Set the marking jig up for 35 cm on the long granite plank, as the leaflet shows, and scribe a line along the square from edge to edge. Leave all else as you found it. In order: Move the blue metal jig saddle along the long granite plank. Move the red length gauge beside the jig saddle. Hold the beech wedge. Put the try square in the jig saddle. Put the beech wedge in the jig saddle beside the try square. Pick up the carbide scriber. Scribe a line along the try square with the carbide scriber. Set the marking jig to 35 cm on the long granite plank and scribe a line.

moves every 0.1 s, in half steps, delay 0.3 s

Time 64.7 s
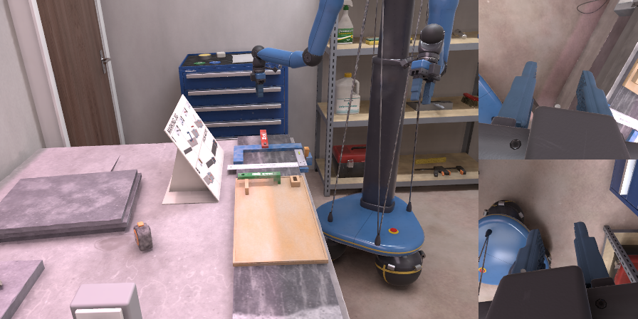C524 R520653797500600502481498598034e583593746 L650607588477588458413462469044e696597673

B492482519
B491480521
B491479523
B490476525
B489474528
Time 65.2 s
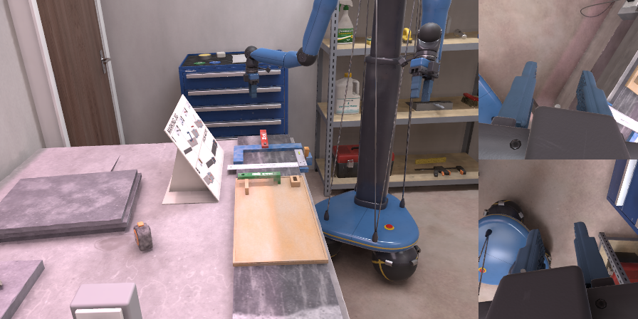C524 R510653796500600501475499597034e577593749 L653607596480588456415462463044e693597682

B488472530
B487471531
B486469533
B486467535
B486465536
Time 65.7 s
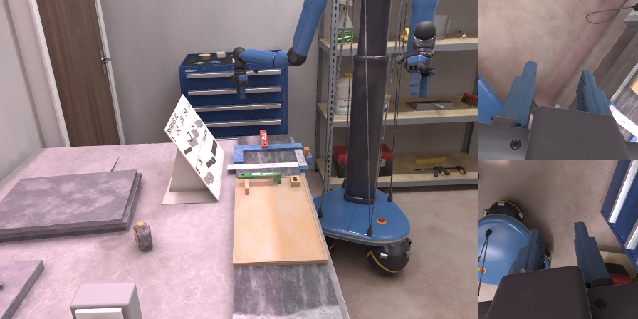C524 R494653792499600501465499594034e565593752 L656607609485588454419462455044e688597698

B485464538
B484463540
B484462541
B484460542
B483459543
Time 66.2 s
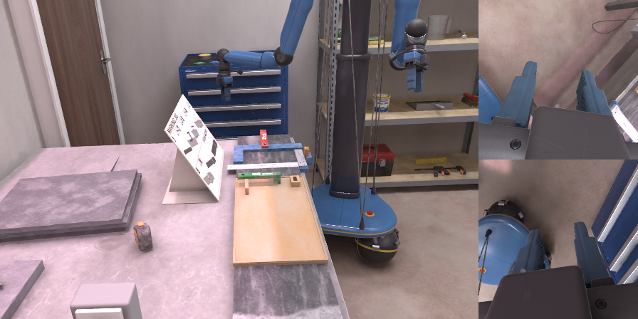C524 R472653785499600501452499588034e549593756 L660607627491588453426462444044e679597719

B482458544
B483458545
B483457546
B482456546
B481455547
